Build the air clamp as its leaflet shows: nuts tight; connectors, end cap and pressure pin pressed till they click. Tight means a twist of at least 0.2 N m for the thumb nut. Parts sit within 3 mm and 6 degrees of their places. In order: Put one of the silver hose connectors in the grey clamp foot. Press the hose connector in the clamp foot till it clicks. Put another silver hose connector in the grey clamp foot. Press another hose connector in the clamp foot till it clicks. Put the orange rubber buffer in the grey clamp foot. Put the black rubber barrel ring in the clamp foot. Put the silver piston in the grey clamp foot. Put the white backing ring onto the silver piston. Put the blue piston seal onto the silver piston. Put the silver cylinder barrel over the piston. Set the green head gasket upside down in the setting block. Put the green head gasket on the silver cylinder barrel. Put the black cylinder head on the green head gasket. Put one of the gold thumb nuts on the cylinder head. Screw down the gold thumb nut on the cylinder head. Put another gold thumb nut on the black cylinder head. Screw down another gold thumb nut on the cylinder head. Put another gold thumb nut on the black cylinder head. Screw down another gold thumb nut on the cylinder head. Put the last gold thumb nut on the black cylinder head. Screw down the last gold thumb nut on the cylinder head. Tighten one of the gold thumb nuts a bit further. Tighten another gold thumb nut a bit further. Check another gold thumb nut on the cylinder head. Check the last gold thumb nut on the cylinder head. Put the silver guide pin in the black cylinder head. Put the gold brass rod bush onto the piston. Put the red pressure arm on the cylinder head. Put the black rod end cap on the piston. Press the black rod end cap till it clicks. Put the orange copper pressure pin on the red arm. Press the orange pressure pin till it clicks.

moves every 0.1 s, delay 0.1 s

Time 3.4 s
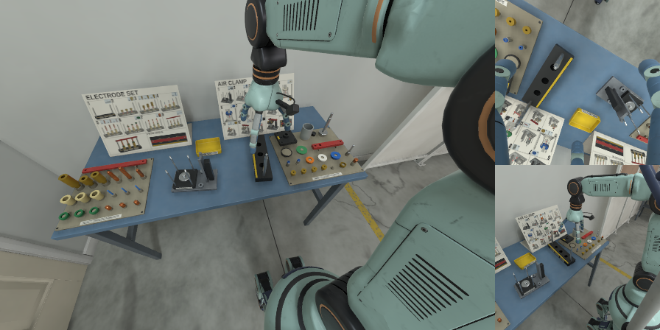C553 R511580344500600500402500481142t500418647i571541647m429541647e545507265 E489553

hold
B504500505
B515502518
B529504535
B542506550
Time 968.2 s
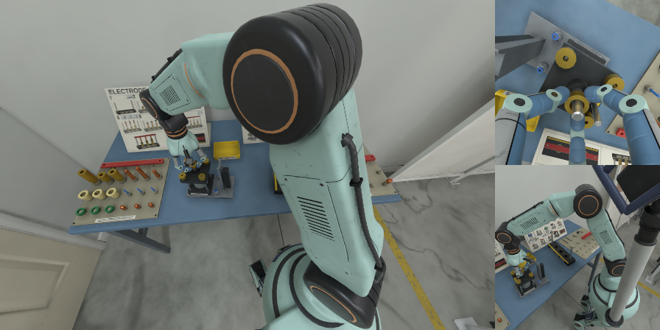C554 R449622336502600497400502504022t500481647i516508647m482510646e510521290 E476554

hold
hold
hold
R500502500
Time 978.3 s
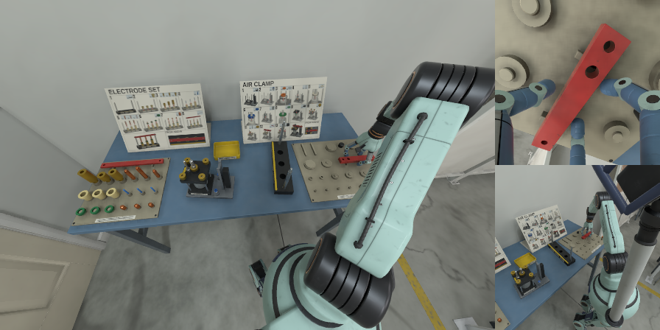C554 R630657374500600500489500599056t500464646i532518647m470518647e585543319 E476554

Rt500505500i496498500m505497500
Rt500505500i496498500m505497500
Rt500505500i496498500m505497500
Rt500505500i496498500m505497500
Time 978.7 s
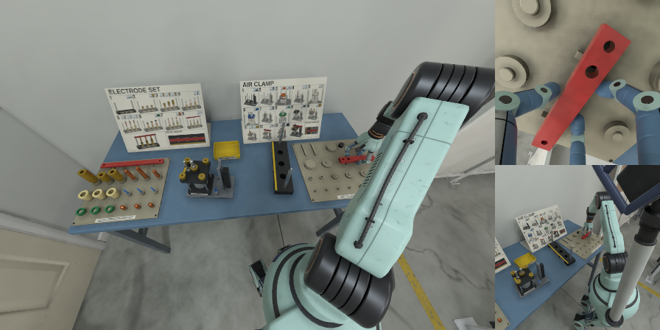C554 R630657374500600500489500599044t500470646i527516647m475515647e585543319 E476554

Rt500499500i496498500m505497500
Rt500499500i496498500m500499499
Ri496497500
Ri496497500
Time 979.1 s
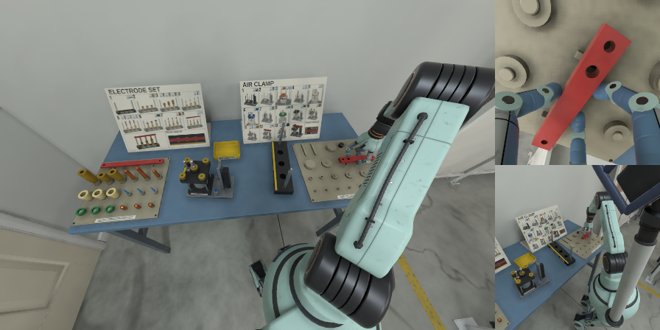C554 R630657374500600500489500599038t500471647i523514647m479513647e585543319 E476554

Ri495497500
Ri495497500
Ri497498499
Rt500508498i492494496m508495497
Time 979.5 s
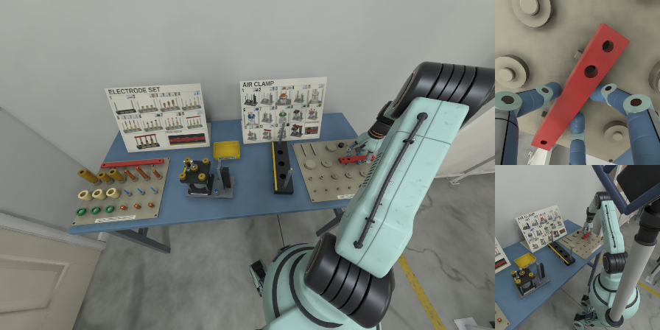C554 R630657374500600500489500599036t500470647i519512648m478513646e585543319 E476554

Rt500515495i485489491m516491493
Rt500519492i481486488m520488489
Rt500519492i485487490m514489492
Rt500521491i490487493m507489495
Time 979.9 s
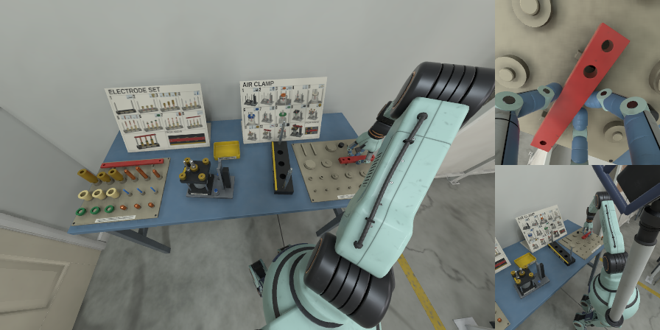C554 R630657374500600500489500599021t500472647i508510643m491510642e585543319 E476554

Rt500519492i488489492m509491494
Rt500509497i495494497m504495498
Rt500499500i501500500m499500500
Rt500497500i504501500m497501500
